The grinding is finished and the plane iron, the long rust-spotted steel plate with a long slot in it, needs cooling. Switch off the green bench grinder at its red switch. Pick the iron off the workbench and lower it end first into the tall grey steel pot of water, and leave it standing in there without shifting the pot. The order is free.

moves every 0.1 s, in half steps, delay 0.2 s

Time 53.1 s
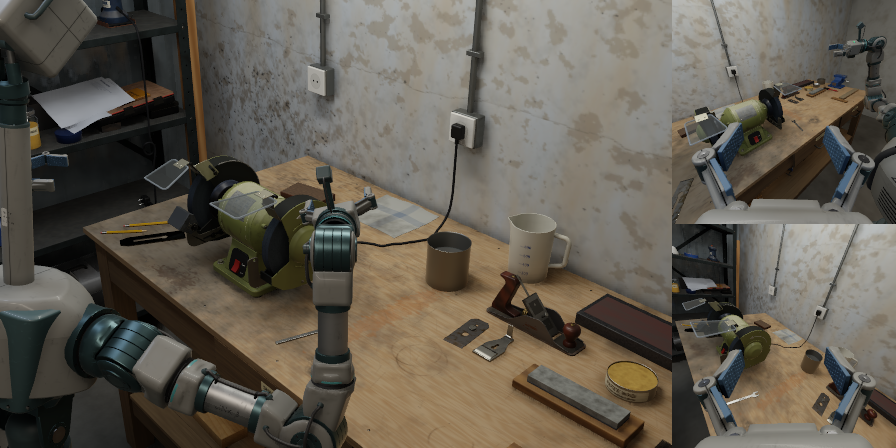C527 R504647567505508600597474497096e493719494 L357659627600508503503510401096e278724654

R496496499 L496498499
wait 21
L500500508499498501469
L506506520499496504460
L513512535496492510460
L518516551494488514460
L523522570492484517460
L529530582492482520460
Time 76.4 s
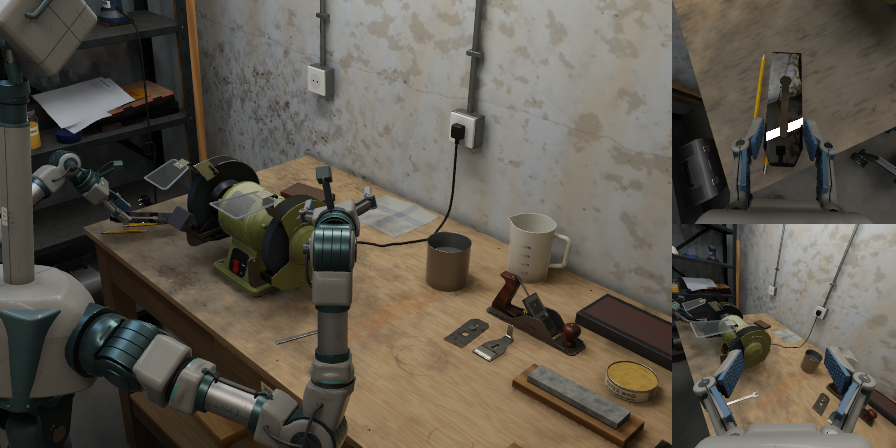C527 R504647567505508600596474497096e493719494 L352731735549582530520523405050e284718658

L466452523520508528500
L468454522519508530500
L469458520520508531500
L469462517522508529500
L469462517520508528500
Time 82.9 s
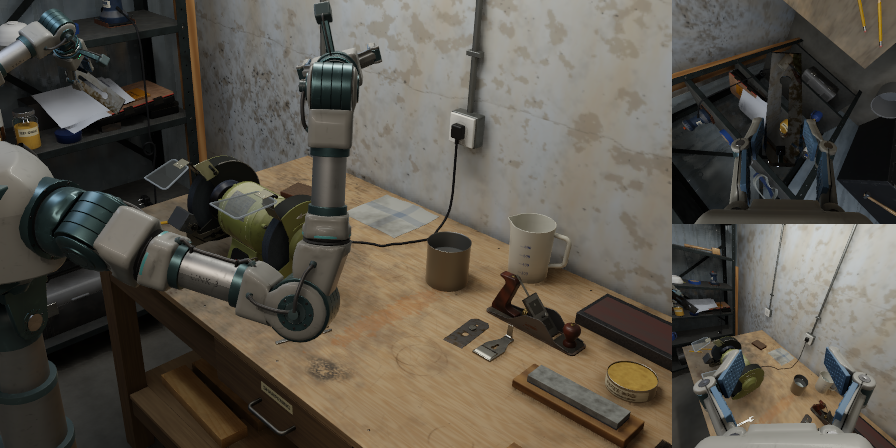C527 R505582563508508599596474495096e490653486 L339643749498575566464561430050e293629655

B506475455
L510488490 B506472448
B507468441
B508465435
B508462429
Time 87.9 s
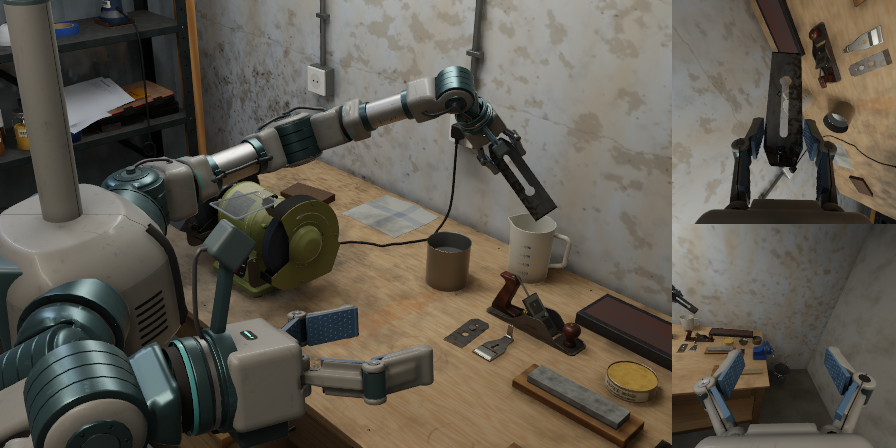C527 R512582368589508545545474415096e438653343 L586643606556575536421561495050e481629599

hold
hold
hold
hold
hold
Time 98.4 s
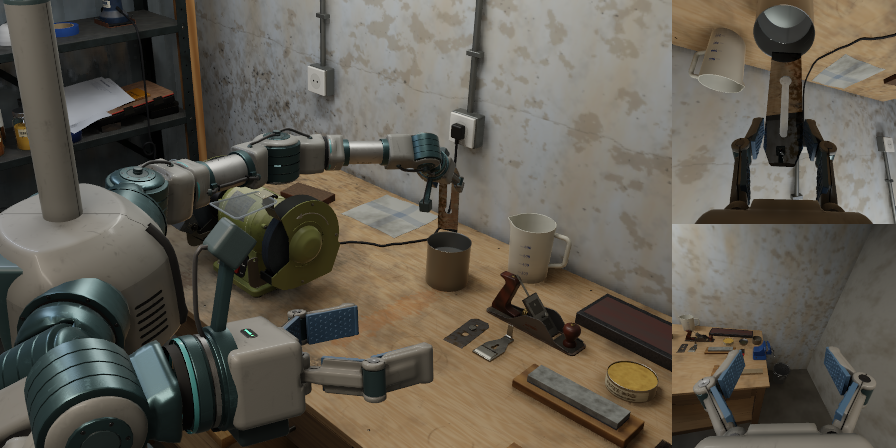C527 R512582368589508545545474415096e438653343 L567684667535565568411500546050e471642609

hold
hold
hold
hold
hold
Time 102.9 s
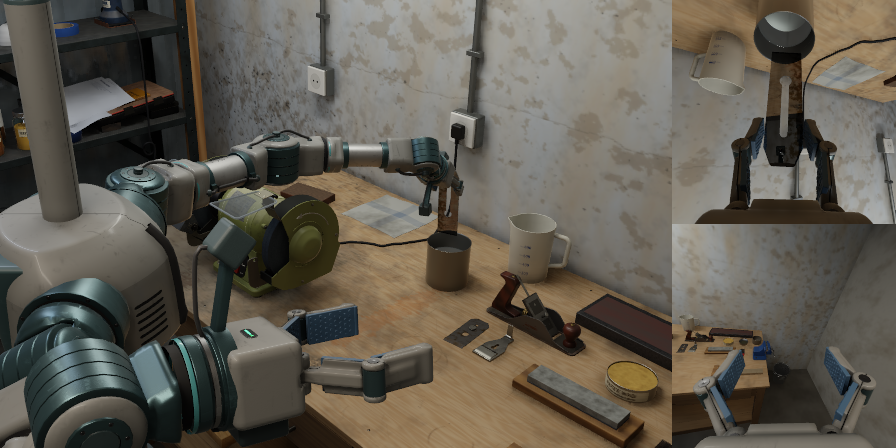C527 R512582368589508545545474415096e438653343 L567689667535565568411500546050e471645608

L493554490
L493554490
L494554492
L494554492
L494548492
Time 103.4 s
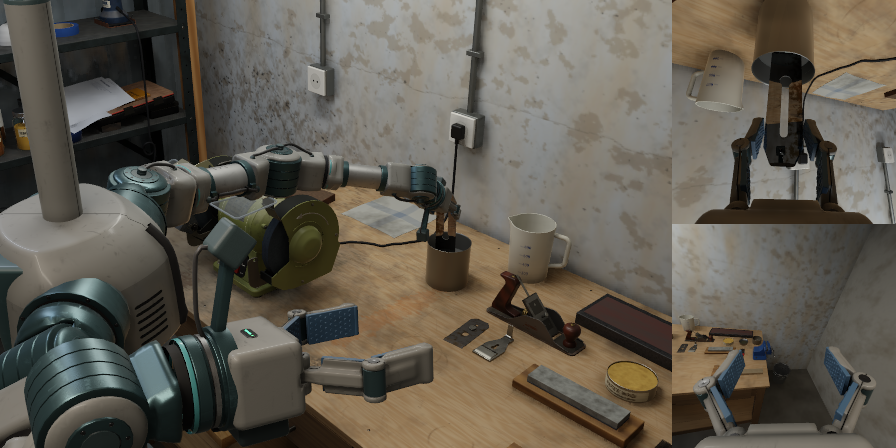C527 R512582368589508545545474415096e438653343 L566704665535564568411500546050e471651607

L494540492
L496526493
L494516497
hold
L497498497
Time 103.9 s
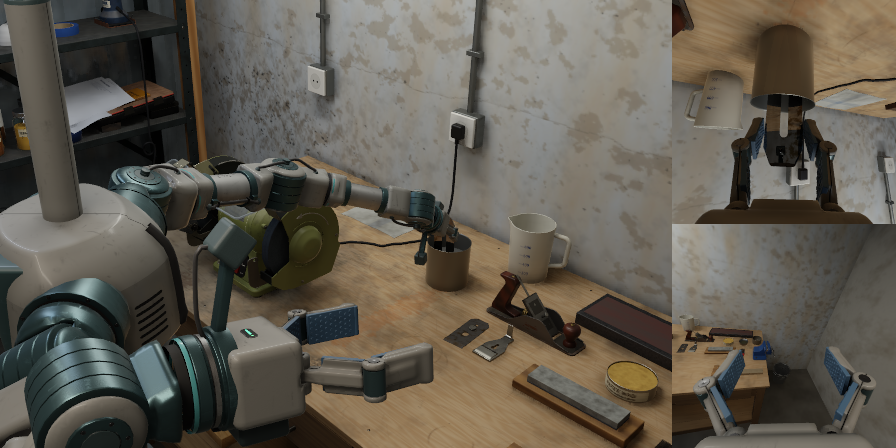C527 R512582368589508545545474415096e438653343 L565716663535564568411500546050e473656604

hold
hold
hold
hold
hold
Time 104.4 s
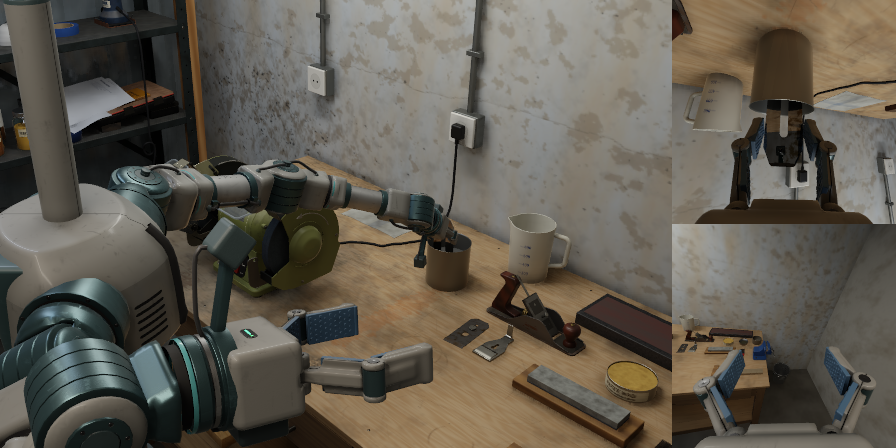C527 R512582368589508545545474415096e438653343 L565717663535564568411500546050e473656604

hold
hold
hold
hold
hold
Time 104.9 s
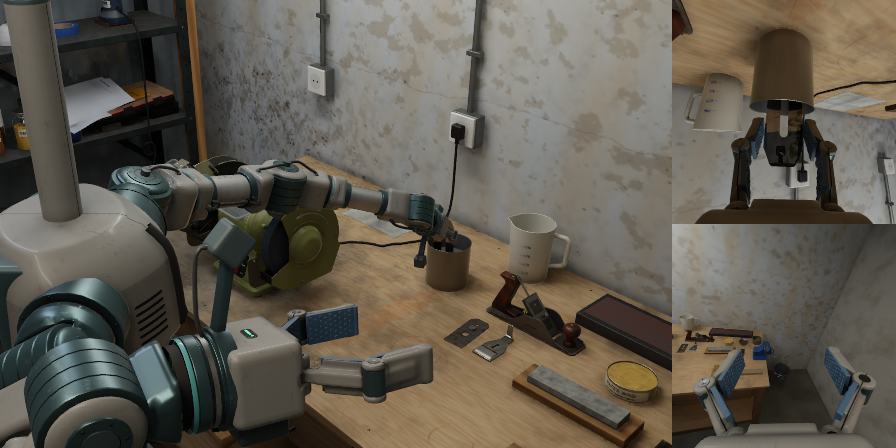C527 R512582368589508545545474415096e438653343 L565717663535564568411500546050e473656604

hold
hold
hold
hold
hold
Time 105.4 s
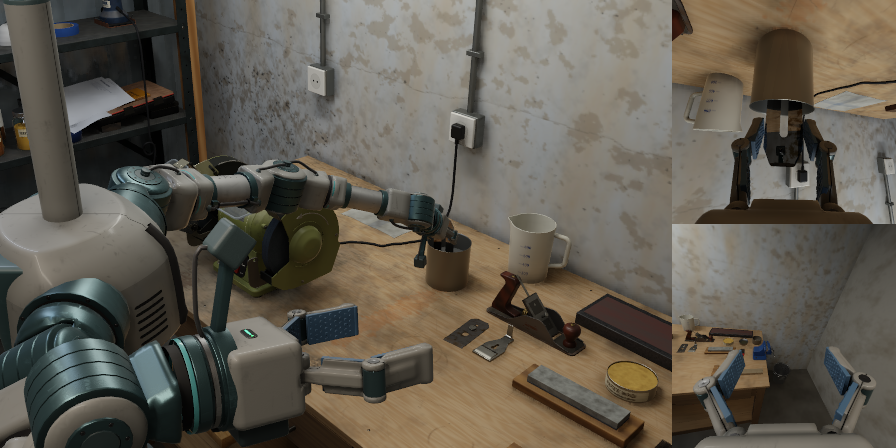C527 R512582368589508545545474415096e438653343 L565717663535564568411500546050e473656604

hold
L497498497501500499500
L497500494
L499502493
L499504493
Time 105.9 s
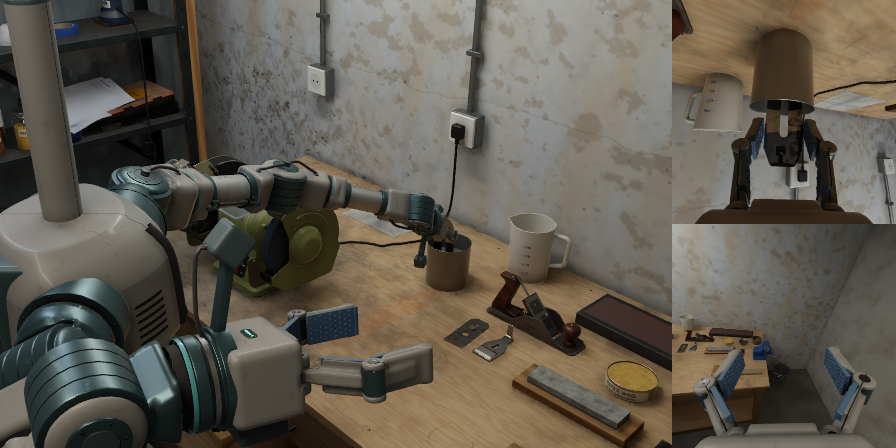C527 R512582368589508545545474415096e438653343 L565717663535564569411500546050e473657604

L499506493
L499504496501500501500
L497504497
L497504497
L496504499
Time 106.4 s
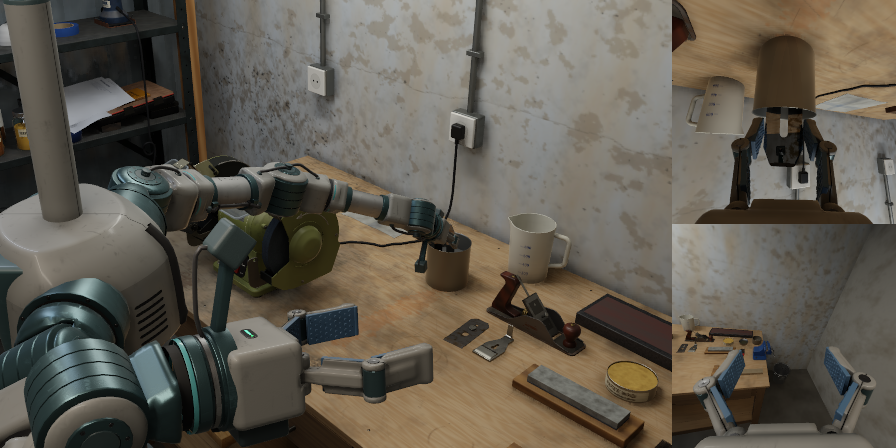C527 R512582368589508545545474415096e438653343 L566719661535563569411500546050e474658603

L496502499
L496496499
hold
hold
hold
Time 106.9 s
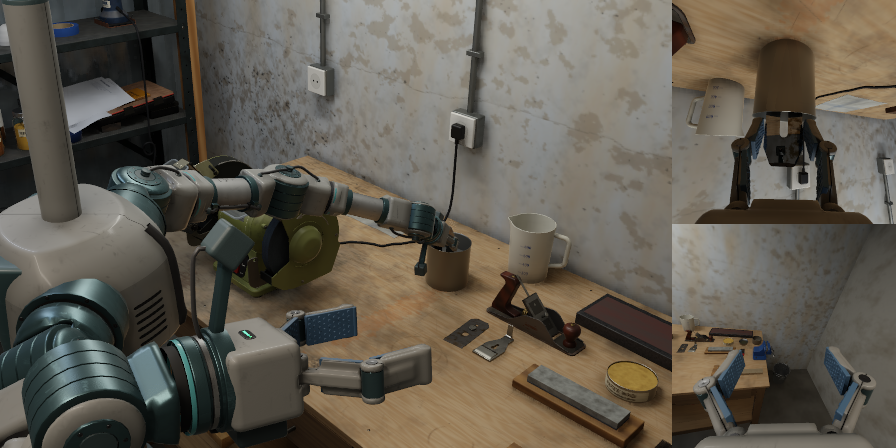C527 R512582368589508545545474415096e438653343 L565720661535563569411499546050e474658602

L497496500
hold
hold
L497496500500500500519
hold
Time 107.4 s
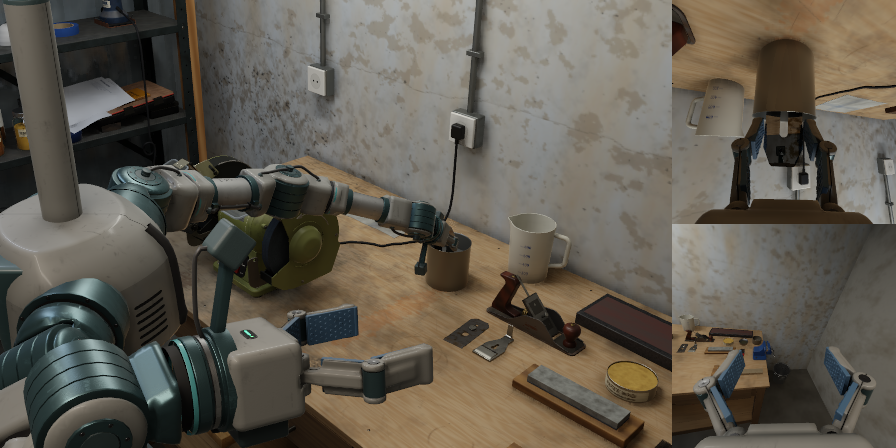C527 R512582368589508545545474415096e438653343 L565720661535563569411499546050e474658602

hold
hold
L497494497500500500504
L497488494
L491476489500500500507
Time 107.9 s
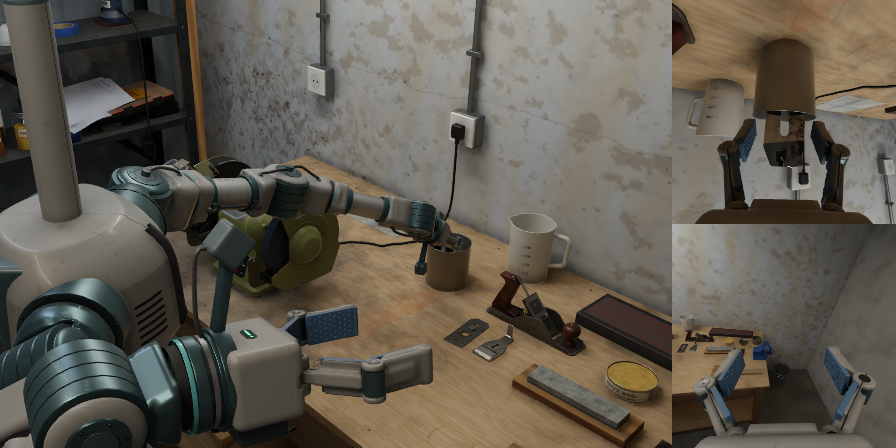C527 R512582368589508545545474415096e438653343 L565720661535564569411499546072e474658602

L484462479
L480448469500500497508
L474436458
L470430448500500500509
L468430441
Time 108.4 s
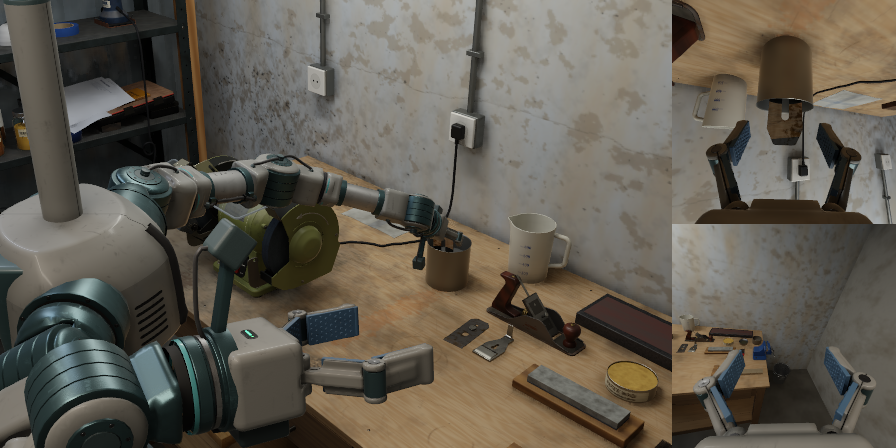C527 R512582368589508545545474415096e438653343 L563711655536563569411500546088e466652611

L468432441
L470438445
L474450455
L483464469
L489478483
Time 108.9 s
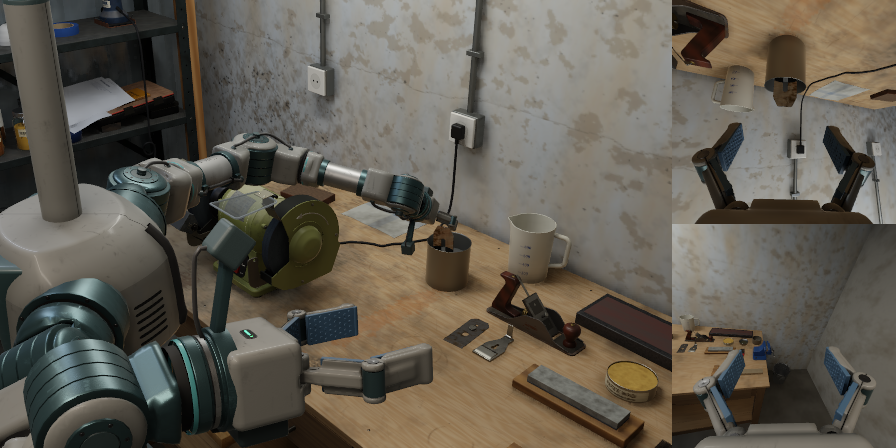C527 R512582368589508545545474415096e438653343 L555694640536563569411500546096e457645617

L494488494
hold
hold
hold
hold
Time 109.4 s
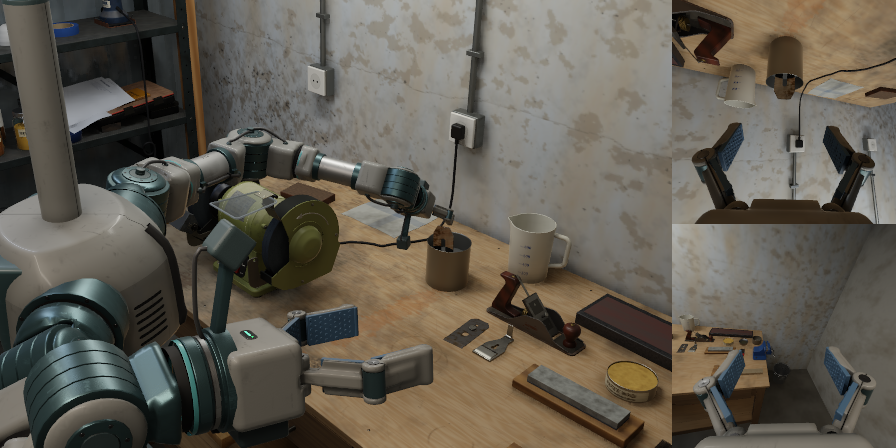C527 R512582368589508545545474415096e438653343 L553690637535563569411500546096e456644618

hold
L499498501
hold
hold
hold
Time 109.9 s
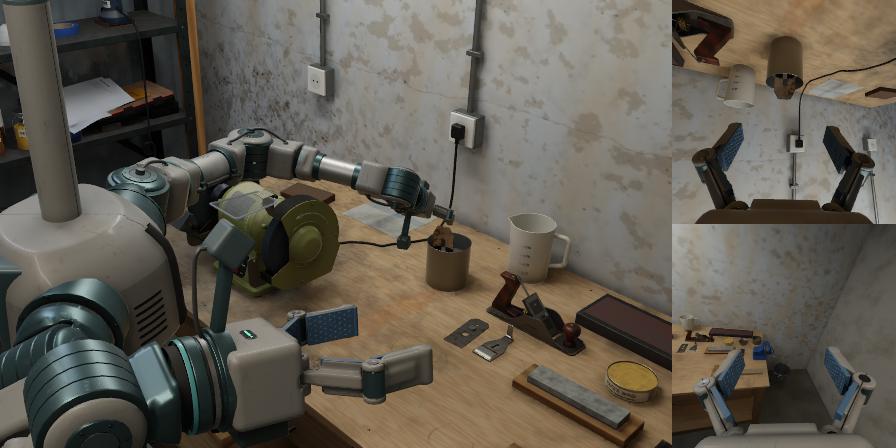C527 R512582368589508545545474415096e438653343 L553690637535563569411500546096e457644618

hold
hold
hold
hold
hold
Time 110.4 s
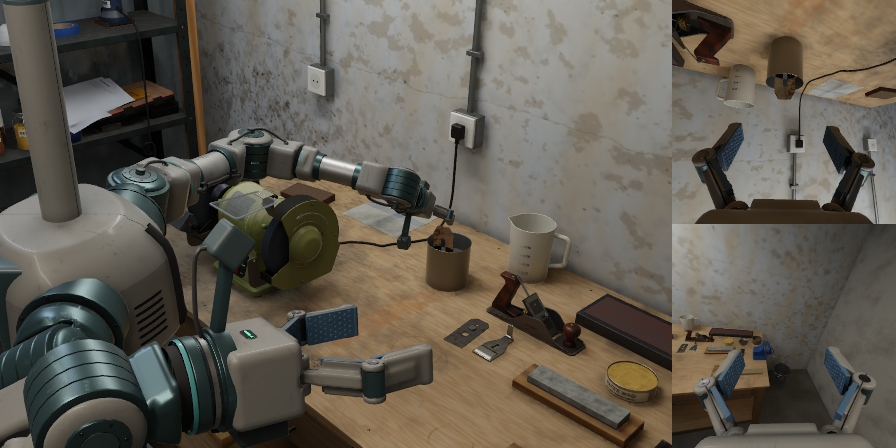C527 R512582368589508545545474415096e438653343 L553690637535563569411500546096e457644618

hold
hold
hold
hold
hold
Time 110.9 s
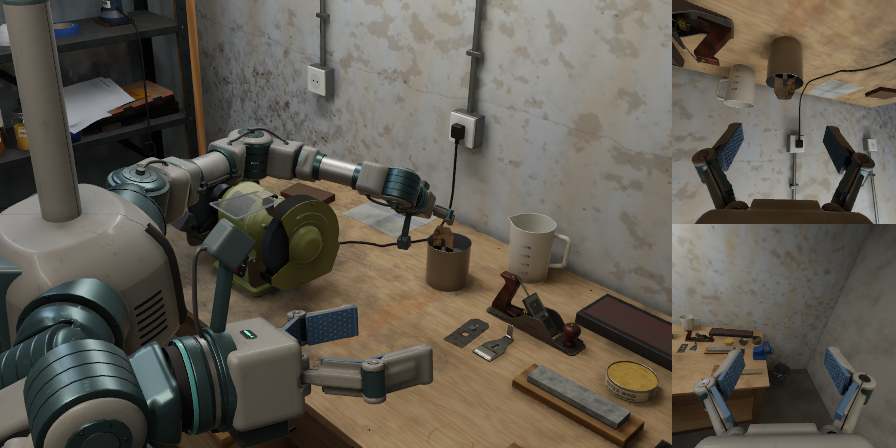C527 R512582368589508545545474415096e438653343 L553690637535563569411500546096e457644618

done
